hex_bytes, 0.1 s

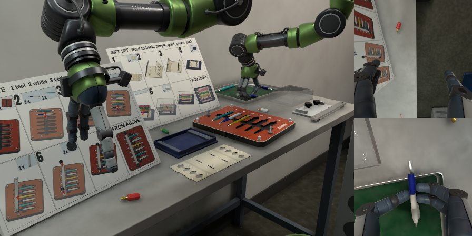R 309 438 1439, 1 99 -15, -79 -9 -60, 9, tips 0 -13 128, 12 13 131, -12 13 131. L -151 261 563, 0 100 0, 58 0 -82, 126, tips 0 75 145, 12 -74 147, -12 -74 147. Base. Camera 449, 0 34 94, 100 1 0

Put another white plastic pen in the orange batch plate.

800800800800800800DFB8007F4800800800800800800800800800800800800800000800800800800800800800800800800800800
